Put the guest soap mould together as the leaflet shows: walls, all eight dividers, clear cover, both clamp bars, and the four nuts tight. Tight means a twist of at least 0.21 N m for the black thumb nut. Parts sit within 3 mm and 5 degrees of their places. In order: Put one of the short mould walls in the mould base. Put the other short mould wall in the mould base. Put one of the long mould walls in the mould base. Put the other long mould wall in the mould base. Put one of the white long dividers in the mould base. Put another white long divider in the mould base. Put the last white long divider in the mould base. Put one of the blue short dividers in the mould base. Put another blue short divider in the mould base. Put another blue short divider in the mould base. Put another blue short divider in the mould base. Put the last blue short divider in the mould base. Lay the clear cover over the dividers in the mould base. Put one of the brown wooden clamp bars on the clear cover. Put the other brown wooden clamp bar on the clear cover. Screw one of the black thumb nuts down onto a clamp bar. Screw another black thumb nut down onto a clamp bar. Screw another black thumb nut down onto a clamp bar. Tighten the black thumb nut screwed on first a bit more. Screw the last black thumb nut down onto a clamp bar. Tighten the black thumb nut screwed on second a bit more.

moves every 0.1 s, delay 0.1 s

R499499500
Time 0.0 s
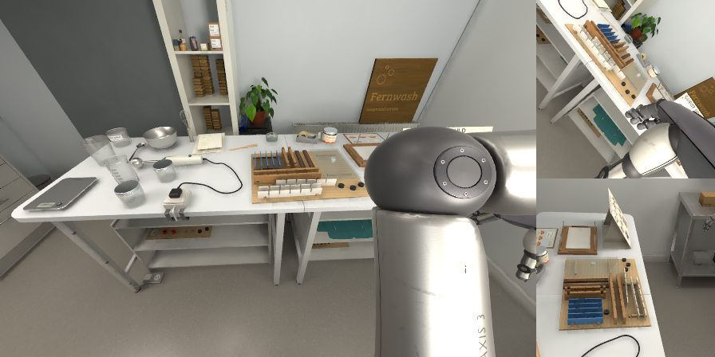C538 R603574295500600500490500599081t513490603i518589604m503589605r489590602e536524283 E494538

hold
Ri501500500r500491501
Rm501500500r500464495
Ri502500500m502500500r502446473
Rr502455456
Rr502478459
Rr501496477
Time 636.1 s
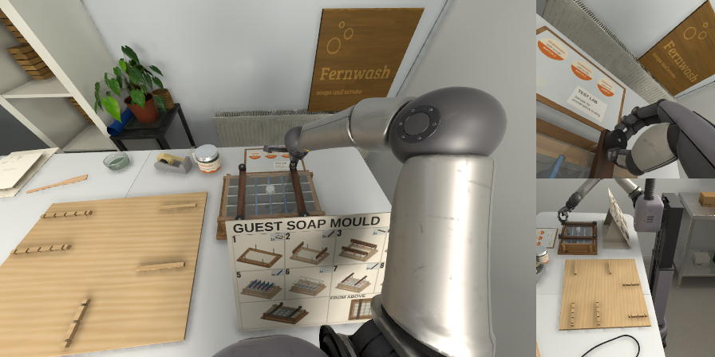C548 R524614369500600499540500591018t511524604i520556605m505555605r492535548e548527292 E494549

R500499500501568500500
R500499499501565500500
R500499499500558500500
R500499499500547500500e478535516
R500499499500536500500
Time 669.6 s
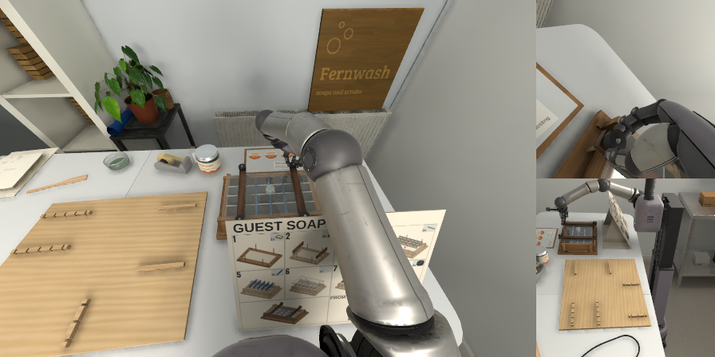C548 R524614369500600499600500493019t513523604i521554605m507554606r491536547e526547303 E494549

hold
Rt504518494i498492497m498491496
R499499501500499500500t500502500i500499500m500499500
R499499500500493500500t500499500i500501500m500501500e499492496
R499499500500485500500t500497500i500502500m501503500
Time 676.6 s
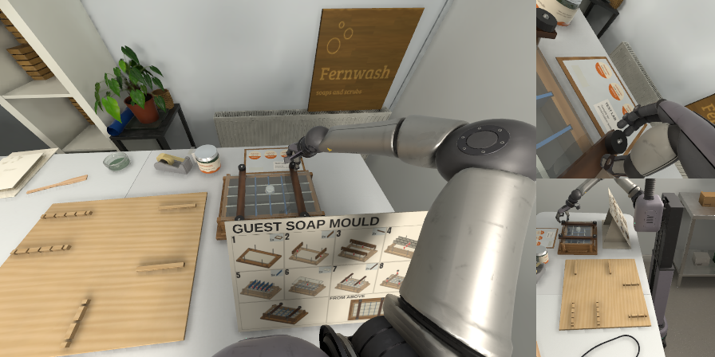C548 R523614369500600500468500595037t513514604i520564605m505563605r492534555e569537291 E494549

hold
hold
hold
Rt500503500i500496500m500497500
Rt500505500i500495500m500495500
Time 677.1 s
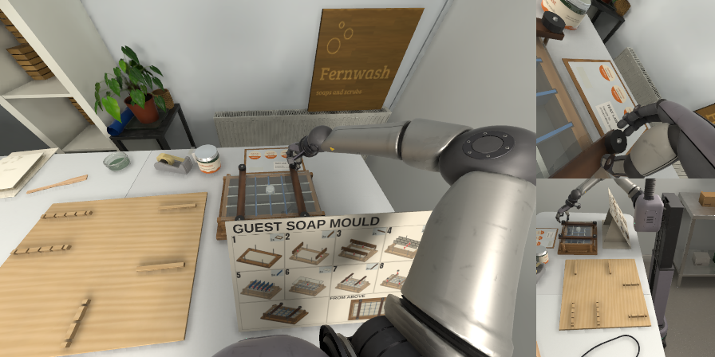C548 R524614369500600500465500594037t513514604i520564605m505563605r492534555e571538291 E494549

Ri500495500
Rt500504500i500495500m500496500
Rt500504500i500495500m500496500
Ri500495500m500496500
Rt499504500i500499500m500496500
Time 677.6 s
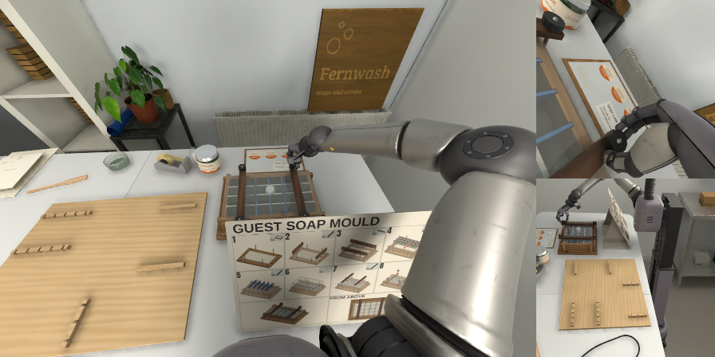C548 R524614369500600500465500594025t513520604i520557606m505557605r492534555e571538292 E494549

Rt499500500i500498500m501500500
Rt501510497i499493498m500496498
Rt502520493i498488496m500492496r500500498
Rt502521493i498487496m499490496
Rr500500498
Rr500500498
Rm500491497r500500498
Rt503520493r500500498
R499499499500507500500
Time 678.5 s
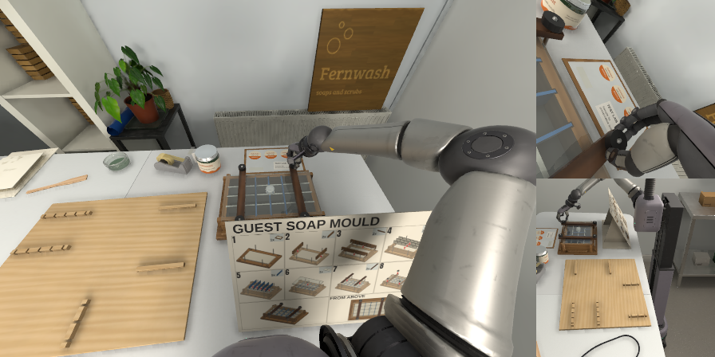C548 R524615369500600500465500594019t512523604i520555605m504554605r492534552e571538291 E494549

R499499499500515500500r500500498e477482499
R498499498500527499500
R498499498500537499500
R499499499500549499500t503521493i498486496m500490496r500501498
R499499499500559500500t504524491i498485495m500489495
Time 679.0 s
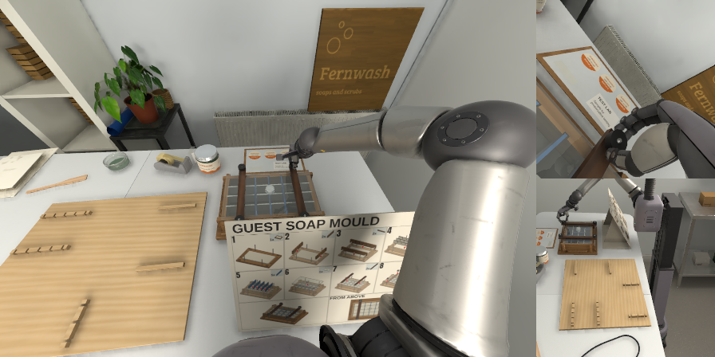C548 R523614369501600500497500600019t512523604i520555606m505554605r492534549e559531291 E494549

R499499499501565500500t505527489i498484494m500487494r500501498
R499499499501568500500t505528488i497483494
R499499499500568499500r500501499e452521516
R499499499500567500500t505529488i497484494
R499499499500561500500
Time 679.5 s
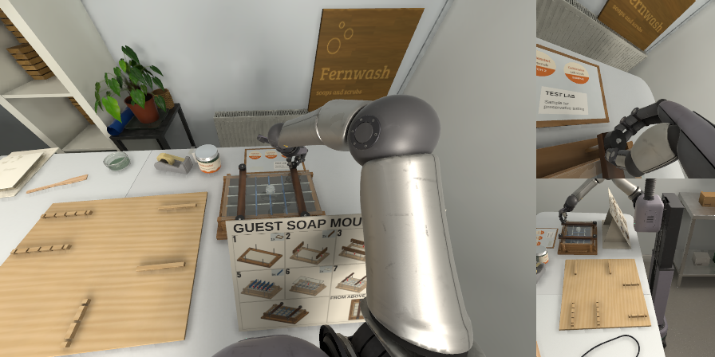C548 R524614369500600500580500561019t512523604i519554605m505553604r492536547e537531295 E494549

R499499499500553500500
R499499499499542500500
R499499499499531500500
R499499499500519500500
hold
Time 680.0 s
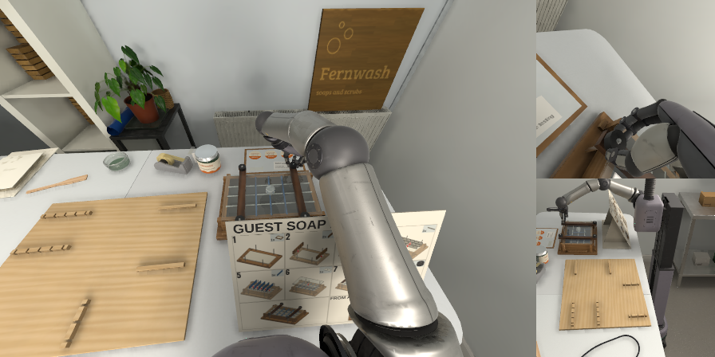C548 R524615369500600499600500498019t512523604i520554605m505554605r492536547e527545302 E494549

hold
R500499499500501500500t506527489i498485494m500489495
Rt505521493i498488496m500492497
hold
Rt504517495i498491497m499494498
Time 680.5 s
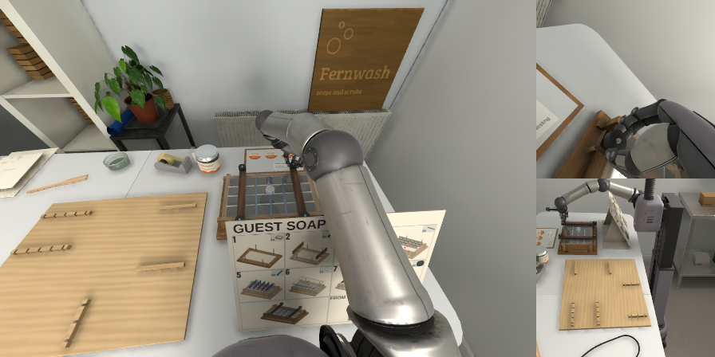C548 R524615369500600499600500492019t513523604i520555605m505554605r492536547e526548303 E494549

Rt501507498i500496499m500497499
R500499500500499500500t499500500i501500500m500501500
R499499499500494500500t500498500i500502500m501502500
R499499499500487500500t500497500i500503500m500503500
R499499499500476500500t500497500i500504500m500504500
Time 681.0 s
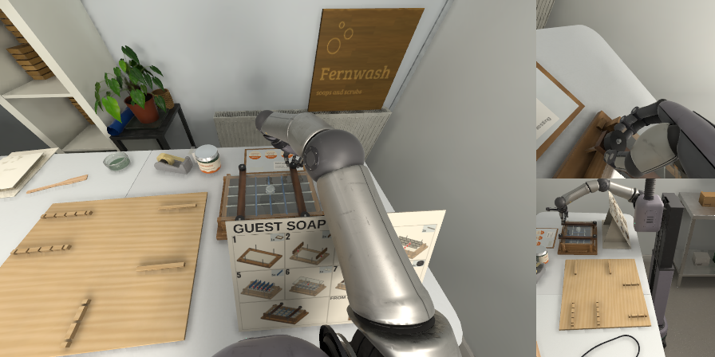C548 R524615369500600499600500496023t512520604i520557606m505555605r492536547e526547303 E494549

R499499499500466500500t500493500i500507500m500509500r500499503e509471487
R500499499500455500500t500495500r500498505
R500499499500447500500t500497500m500505500r500498506
R500499498500442500500m500501500r500499505
R499499498500439501500r500499504e535472482
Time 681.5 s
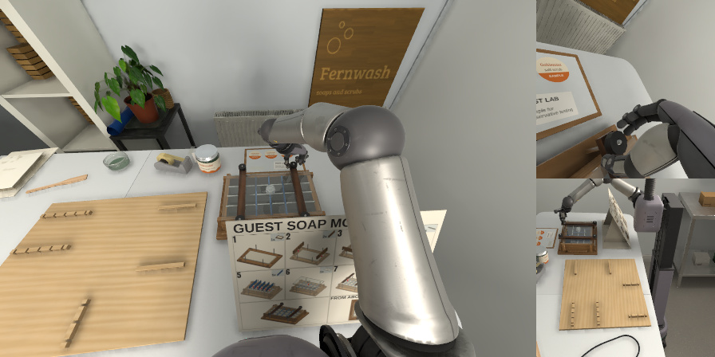C548 R524614370501600500585499552037t512515604i520564606m505564605r492534552e532535297 E494549

R499499498500439501500
R499499499500439501500
R499499499500440500500
R499499499500441500500
R499499499500448501500
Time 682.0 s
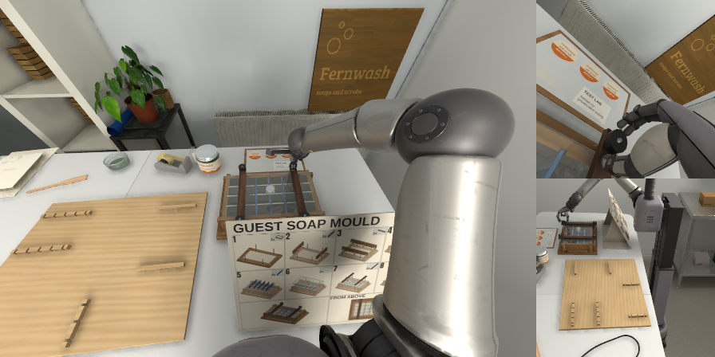C548 R524614369501600500512500599037t512515604i520564606m505564605r492533555e550528292 E494549

R500500499500459501500
R500500500501474501500
R500500500501487500500
hold
hold
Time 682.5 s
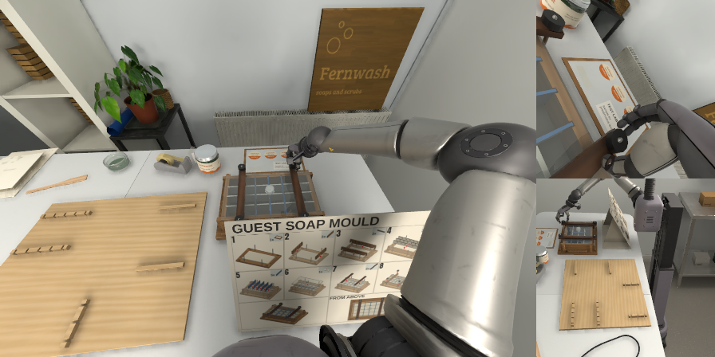C548 R523615369500600501465500594037t512515604i520564606m505564605r492533555e569537291 E494549

R499500499
hold
hold
Rt500503500i500497500m500498500
Rt500505500i500494500m500496500
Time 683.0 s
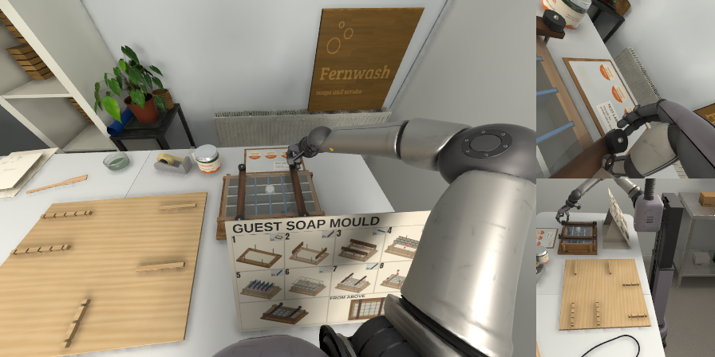C548 R523615369500600501465500594037t512515604i520564606m505564605r492533555e570538291 E494549

Rm500496500
Rt500504500i500494500m500496500
Rt500504500i500494500m500496500
Rt500504500i500494500m500496500
Rt500504500i500499499m500496500
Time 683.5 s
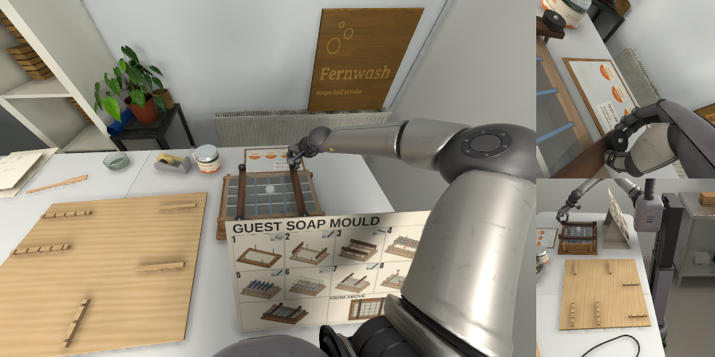C548 R523615369500600501465500594025t512520604i520557606m505559605r492533555e570538292 E494549

Rt500499500m500496500
Rt500504499i499495499m500499500
Rt501516496i498488498m500494498r500501498
Rt502523492i498485496m500491495r500500497
Rm500490496
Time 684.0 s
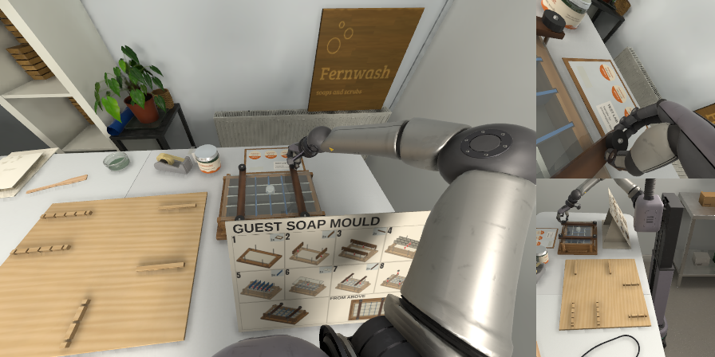C548 R523615369500600501465500594020t513522604i520555606m505556605r492534554e570538291 E494549

Rt502523492i498486495m499489496r500500498
Ri497486495r500500498
Rt502523492m499489496r500500498
R500499499500503500500t503525490i497485495m500488495r500500498
R500499499500507500500t503527489i497484494r500500498
R500499499500514500500t503529488i497483494m500487494r500500498e478483499
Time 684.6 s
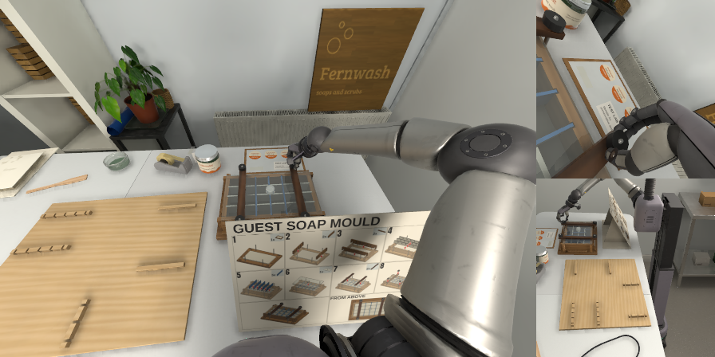C548 R523615369500600501465500594019t512523604i520554606m505555605r492534550e570537291 E494549

R500499499500520500500i497482494m499486494r500501498
R500499499500527500500
R500500499500532500500t504529487
R500500499500536499500r500501499
R500500499500538499500
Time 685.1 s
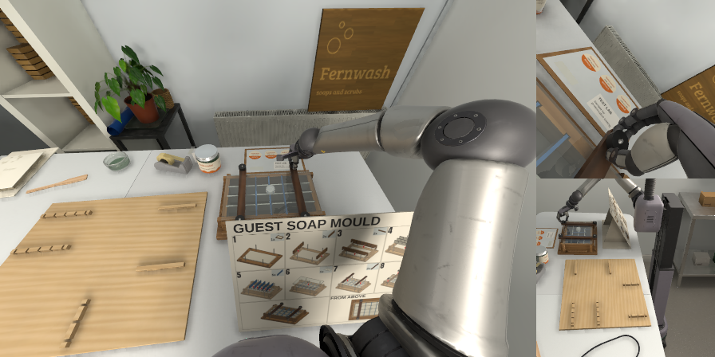C548 R524615369500600500495500600018t512523604i521553606m505555605r492535548e557529291 E494549

R500499499500538500500
R500500499500538500500
R500500499500538500500
R500499499500538500500e470508507
R500499499500537500500
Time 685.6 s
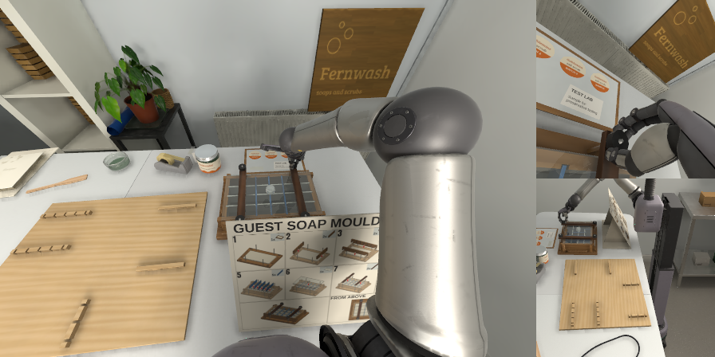C548 R524615369500600500549500587018t512523604i521553606m505555605r492535547e542528293 E494549

R500499498500537500500
R500499498500537500500
R500499498500537500500
R500499498499537500500
R500499498499537500500
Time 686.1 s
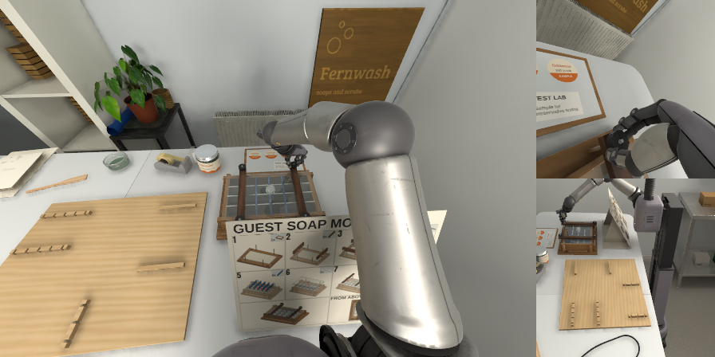C548 R524615369500600500588500548018t512523604i521553606m505555605r492535547e532534296 E494549

R500499498500538500500
R500499497500537500500
R500499497500528500500
hold
hold
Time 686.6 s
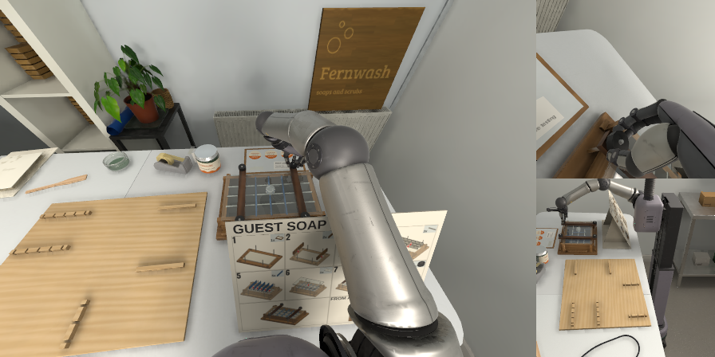C548 R524615369500600500600500497018t510523604i521552606m505555605r492535547e527546302 E494549

Rt508530487m500485493r500501499
hold
R499499498500500500500
hold
hold
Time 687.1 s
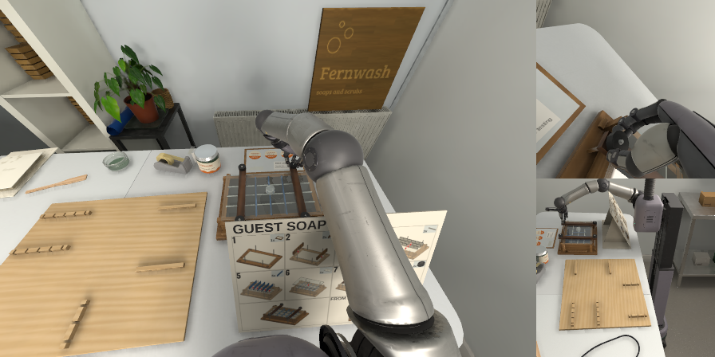C548 R524615369500600500600500492018t510523604i521552606m506555605r492536546e526547302 E494549

Rt509530487i496484493
R499499498500500500500
hold
hold
hold
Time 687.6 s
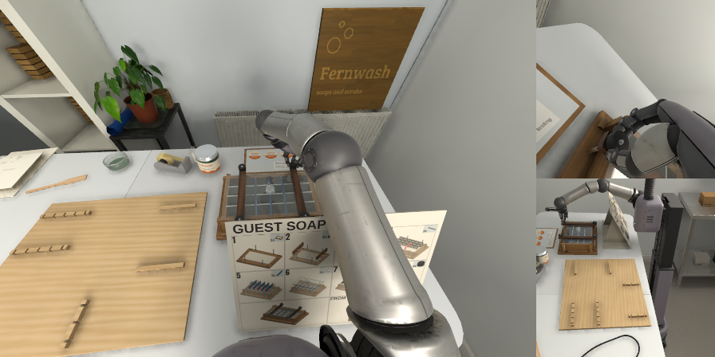C548 R524615369500600500600500492018t511523604i520552606m506555605r492536546e526548303 E494549

hold
Rt505518495i498491497m499492497
R499499497500498500500t500502500i500499500m500499500
R499499497500492500500t500499500i500501500m500501500
R500500498500485500500t500498500i500502500m500502500
R500500498500474500500t500497500i499503500m500503500
R500499499500465500500t500494500i500509500m500507500r500499502
R500498499500454500500t501493500i500511499r500498505
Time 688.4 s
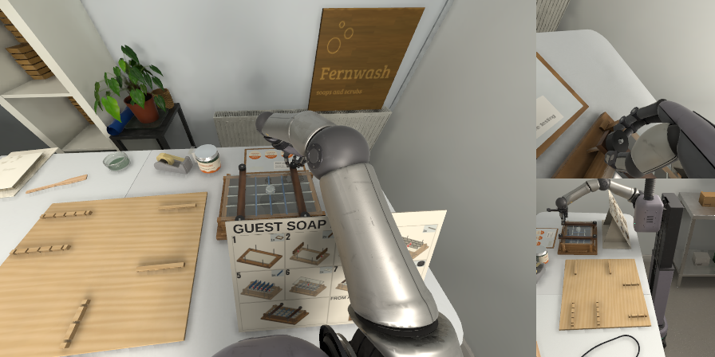C548 R524615369500600499600500506024t511520604i521556606m506558605r492536546e528544301 E494549

R500498499500446500500t502495500i500507499r500497506e524464481
R499499499500440500500t502498500r500498505
R499499498500439500500t501500500i499499500r500500504
R499499498500438500500t500501500r500500503
R499498498500439501500t500501500e549490488
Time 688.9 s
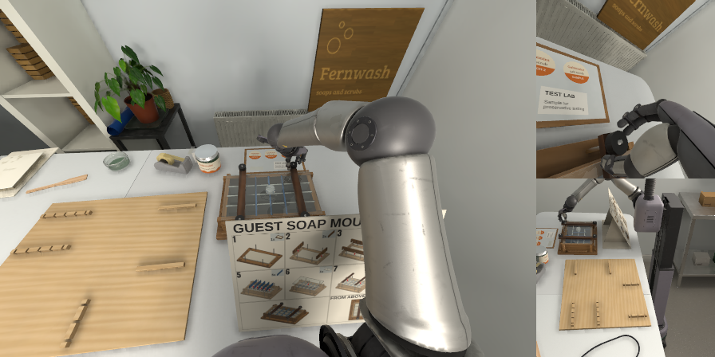C548 R524615370501600500567500574038t512514604i520564605m506564605r492533553e538530295 E494549

R499498499500439501500
R498499499500440501500r500500501
R499499500501449500500e568531499
R500499500501460500500
R501499500501477500500
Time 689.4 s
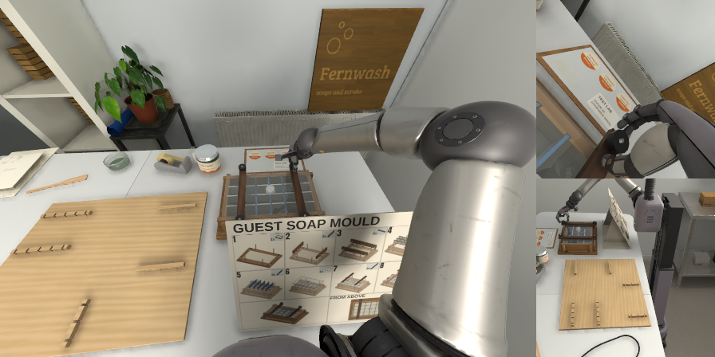C548 R523615369501600500485500599036t512515604i520563605m506564605r492533555e562532292 E494549

R500499500500489500500
hold
hold
hold
Rt500504500i500496500m499496500
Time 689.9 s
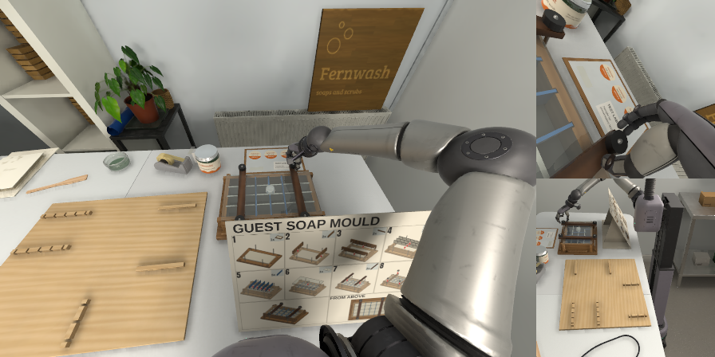C548 R523615369501600500465500594036t512515604i520563605m506564605r492534556e571539292 E494549

R500499499t500505500i500495500m499495500
Rt500505500i500495500m500495500
Rt500504500i500495500m500495500
Rt500504500i500495500m500495500
Rt500504500i500495500m500495500
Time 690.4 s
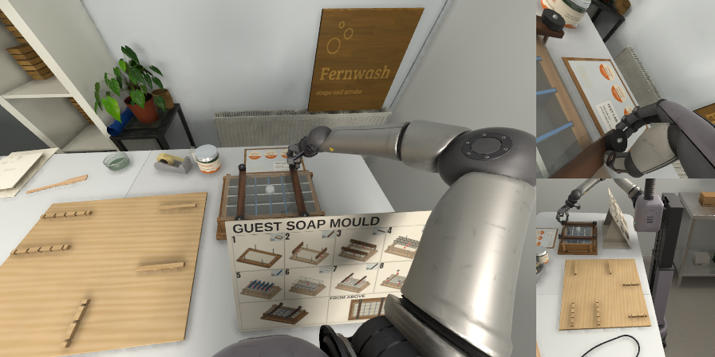C548 R524615369501600500465500594026t513520604i520558605m505559605r492534556e571539292 E494549

Rt500499500i500499500m500495500
Rt500501500i500499500m500499500
Rt501513497i499493498m500495498r500500499
Rt502525492i498488496m499490495r500500497
Ri498488496
R499498499500504500500i498488496
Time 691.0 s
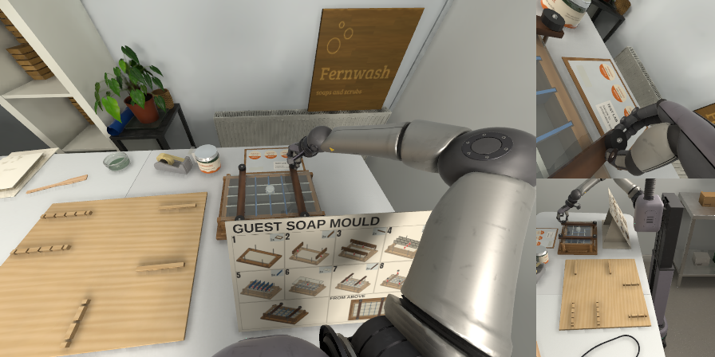C548 R524615369501600500465500594019t512523604i520555605m505554605r492534554e571539292 E494549

R499498499500509500500m500490496r500500498
R499498499500515500500t504521493i499487496r500500498
R499499499500521500500t504524491i499486496m500489496r500500498
R499499499500528500500t506527489i498485495m500487494r500500498
R499499499500533500500t507530487i497484494m500485493r500500498e460480501
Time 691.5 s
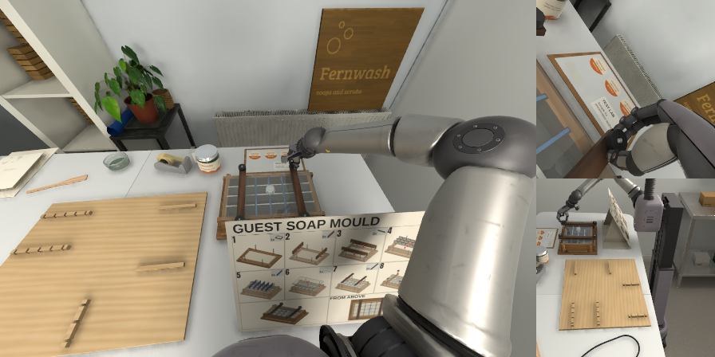C548 R524615369500600500479500598019t510523604i521554605m505554605r492534551e567535292 E494549

R499499499500537500500t509530487r500500498
R499499499501537500500r500501498
R499498499501530499500t512529487
R500498499500522499500
R500499499500516500500t515530487m497484493r500501499
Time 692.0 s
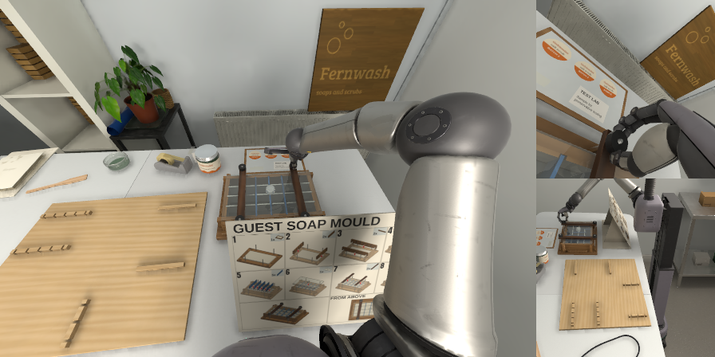C548 R524615369501600500530500595017t506524604i521553605m507555605r492534548e551529292 E494549

R500499499500514500500
R500499499500513500500
R500499499500513500500t516530487r500501499
R500499499500513500500
R500499499500513500500t517531486
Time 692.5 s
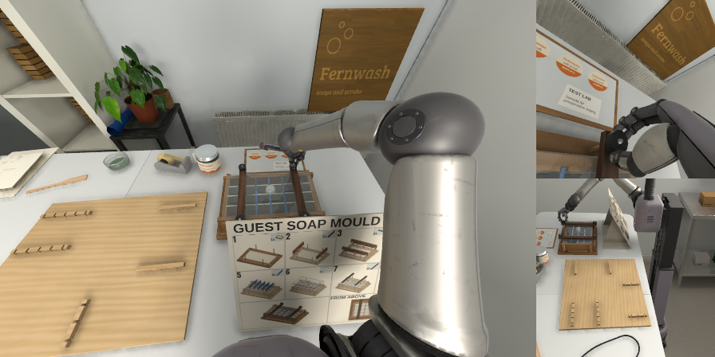C548 R524615369500600500549500587018t507524604i521553605m505555605r492536547e546529294 E494549

R500499499500513500500
R499499499500513500500
R500499499500500500500
Rt518531485i496485494
R500499499
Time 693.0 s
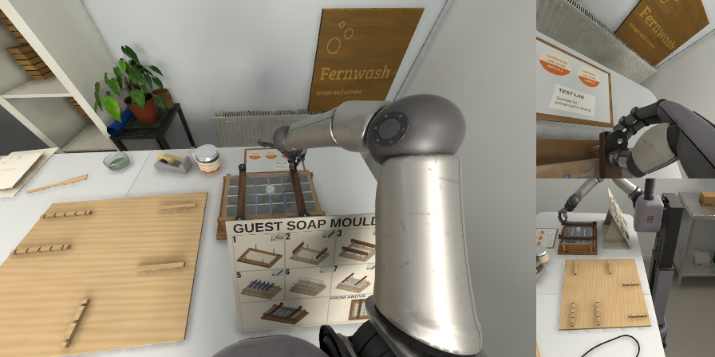C548 R524615369500600500558500581018t508523604i521553605m505554605r492536547e543530295 E494549

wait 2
Rt514531486m499486493
Rt509515496i498492498m500493497
Rt500499500i500501500m501500500
Rt500498500i500502500m501502500
R499498499t501498500i500503500m500503500
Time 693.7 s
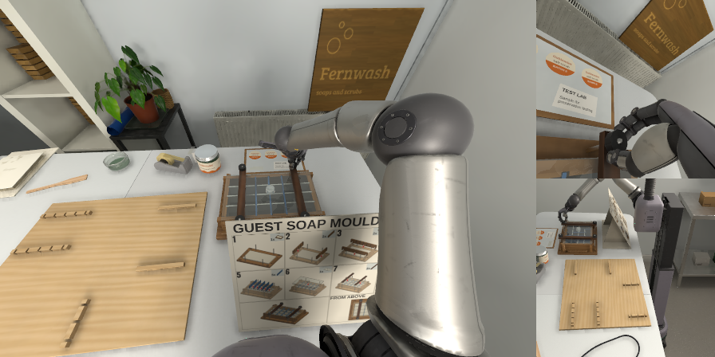C548 R524615369500600500555500583020t509522604i520554605m505554605r492536547e544530294 E494549

R499488498t501497500i500504500m499504500
R499477496500502500500t502492500i500509500m500508500r500499502
R500474485500508500500t503492500m500508500r500499504
R501480471500514500500t503495500i500505500r500500505
R502489461500519499500t502499500r500499505
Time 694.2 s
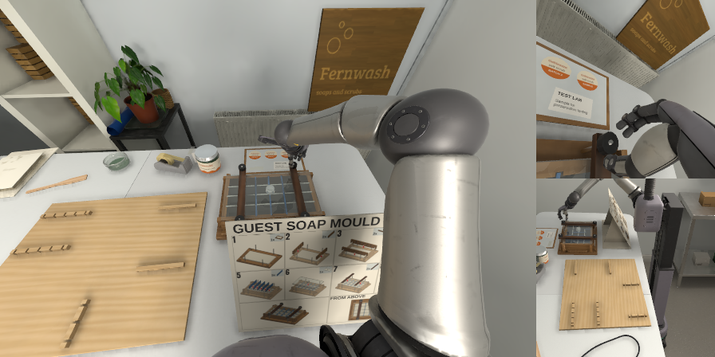C548 R524609368500600500558500581036t510515604i520563605m505562605r492535548e545528292 E494549

R503495457500521499500r500499504
R503498456500522499500r500499504e489483482
R503499456500522500500e489484482
R502500456500522500500
R502500455500522500500
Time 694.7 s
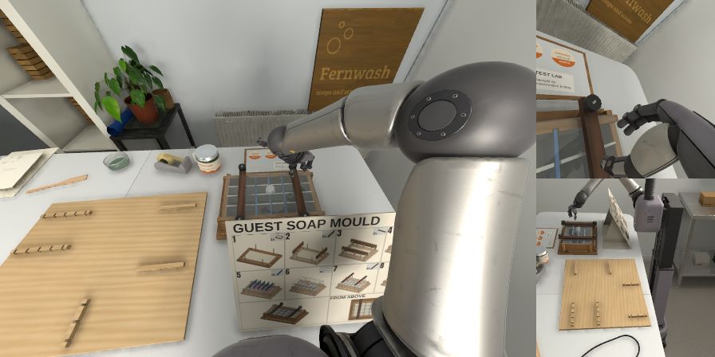C548 R525607351501600500580499561039t512513604i520564605m505565605r492534555e542519284 E494549

R501500455499522500500
R502499455499522500500
R502500455499522500500
R502500456500522500500e494490485
R502500457500521500500e494491486
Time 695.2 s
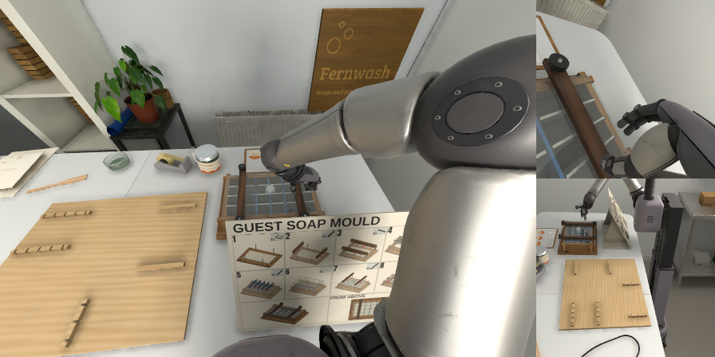C548 R527607334500600500594500535039t512513604i520564605m505565605r492534555e540514278 E494549

R501500461499520500500e495492487
R501503469499516500500
R501506478499511500500
R501506488
hold
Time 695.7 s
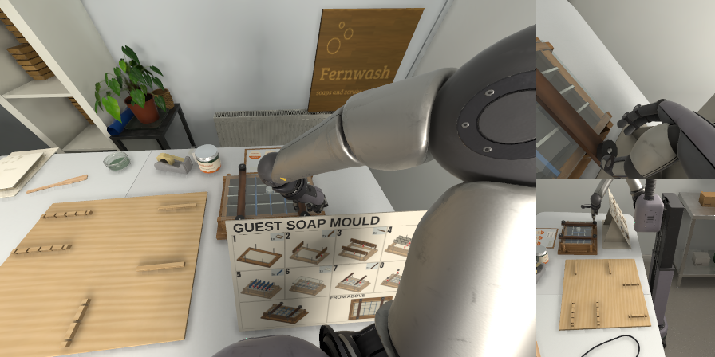C548 R528608317500600500600500506039t512513604i520564605m505565605r492534555e538512273 E494549

hold
hold
hold
R498506499
R498512498
R498516498
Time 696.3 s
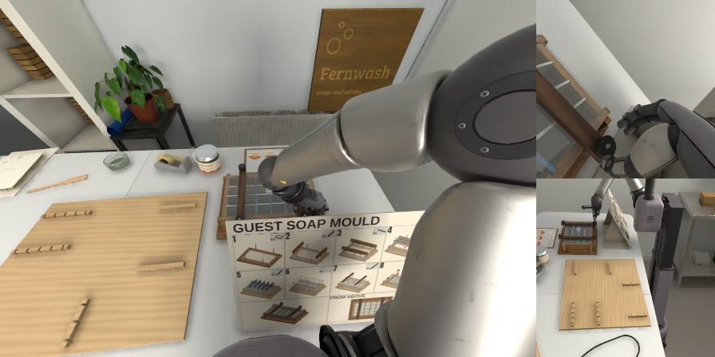C548 R528609316500600500600500504039t512513604i520564605m505565605r492534555e537512273 E494549

R499515499
R499510499
hold
hold
hold
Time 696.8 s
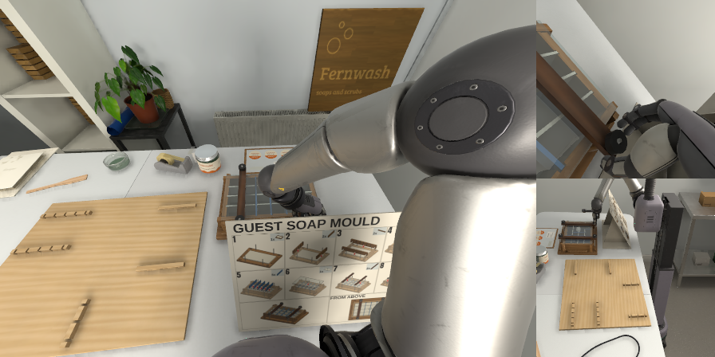C548 R528615315500600500600500504039t512513604i520564605m505565605r492534555e535514276 E494549

Rt500504500i500496500m500496500
Rt500505500i500495500m500495500
Ri500495500
Rt500504500i500495500m500495500
Rt500504500i500495500m500495500
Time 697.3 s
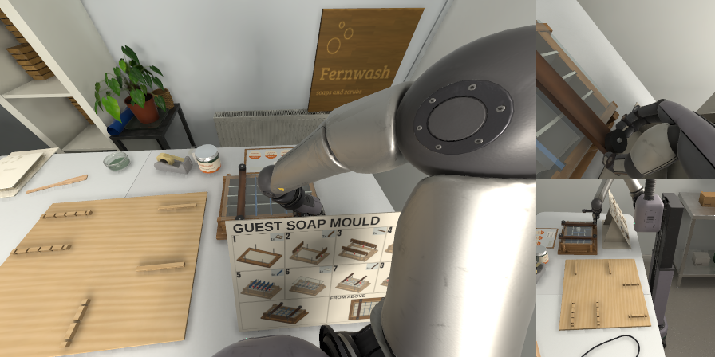C548 R528615315500600500600500504030t512518604i520560605m505560605r492534555e535514276 E494549

Ri500495500m500495500
Rt500504500i500495500m500495500
Rt500499500i499499500m500495500
Rm500495500
Rt501507499i499495499m500498499
R499500500500501500500t502519495i499489497m500493496r500500498
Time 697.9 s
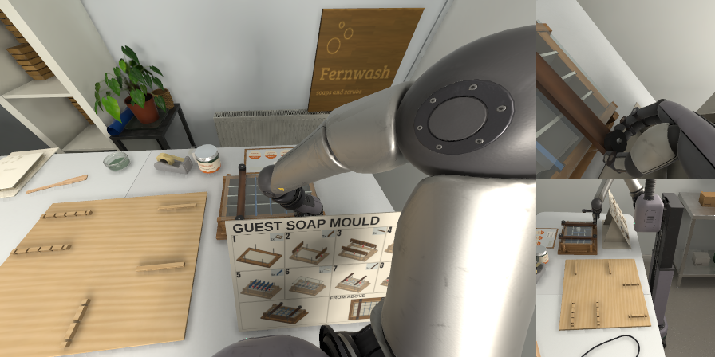C548 R528615315500600500600500504023t512519605i520556606m505554606r492534555e535514276 E494549

Rt502523493i499487496m500491495
Rr500500497
R499499500500504500500t503522493i498487496m500490496
R499499500500509500500t503521493r500500498
R499499501500516500500r500500498
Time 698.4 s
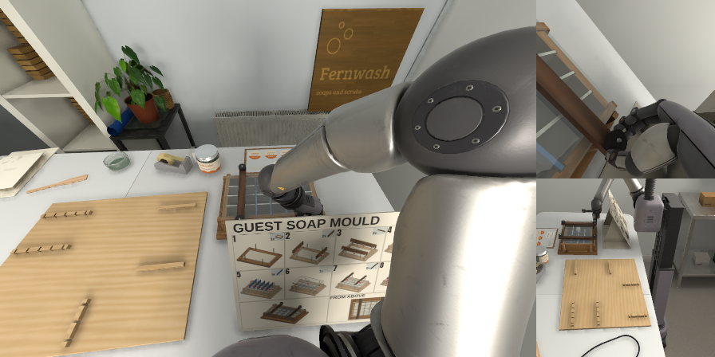C548 R528615315500600500600500501019t512522604i521554606m505553605r492534552e535514277 E494549

R499499501500522500500
R499499500500529500500t505522493r500500498
R499499500500535500500t507524491i497487495m499488495r500500498
R499500500500538500500t507527490i497485495m499487494e509512517
R499500500500539500500t508530487i497484493m499485493r500501498e518515519
